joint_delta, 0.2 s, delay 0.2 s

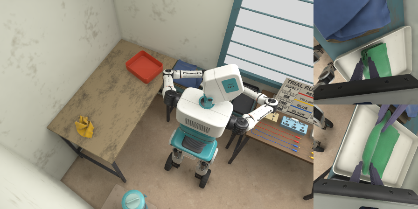R joints 80 31 -103 95 72 -57 -35, 509 -82 837, 21 20 -96, 94 22 25, 27. L joints 64 31 -81 94 63 -71 -43, 510 77 838, 20 -20 -96, 94 -24 25, 18. Torso joints 404. Base. Camera -750 -131 2596, 44 27 -85, 46 -89 -4

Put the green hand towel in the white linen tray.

R503454517407591452435514 L522451508407563456459529
